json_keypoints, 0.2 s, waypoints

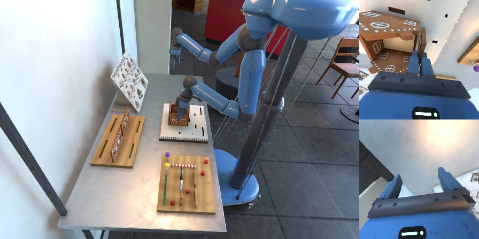R 584 -255 185, 0 0 -100, 0 100 0, 94. L 349 236 122, 16 7 -98, -37 93 0, 11. Base. Camera 58 1104 872, 24 -72 -65, -93 -37 7
{"right": {"points": [583.6, -254.8, 304.6, 583.8, -311.9, 184.6, 583.8, -197.9, 184.5]}, "left": {"points": [329.7, 227.5, 240.0, 343.6, 249.9, 121.9, 354.7, 221.4, 121.8]}, "base": [0.0, 0.0, 0.000]}

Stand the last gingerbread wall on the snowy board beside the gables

{"right": {"points": [583.6, -255.1, 304.4, 583.9, -312.1, 184.4, 583.9, -198.1, 184.4]}, "left": {"points": [330.5, 225.5, 235.7, 346.3, 242.8, 117.6, 353.7, 224.2, 117.5]}, "base": [0.1, 0.0, 0.000]}
